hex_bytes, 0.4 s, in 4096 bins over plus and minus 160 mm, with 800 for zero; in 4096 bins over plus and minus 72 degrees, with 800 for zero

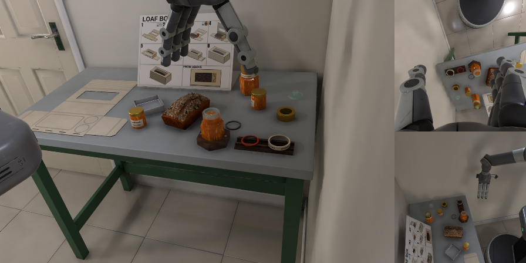R -2 224 594, 0 100 0, -81 0 59, 152, tips 0 -92 176, 30 90 178, 0 90 178, -30 90 178. Base. Camera 568, -6 56 83, 99 11 0

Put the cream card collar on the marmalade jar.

800800800800800800000800800800800800800800800800800800800DAD7E97C8
